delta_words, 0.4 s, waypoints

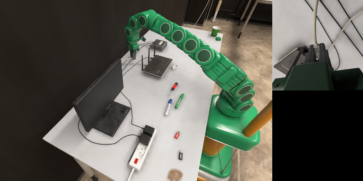R -26 644 989, 0 100 -1, -56 1 83, 12. Camera 764, 0 71 70, 100 0 0

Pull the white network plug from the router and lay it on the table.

R right 79 up 5 away 114 cw 26 close 12
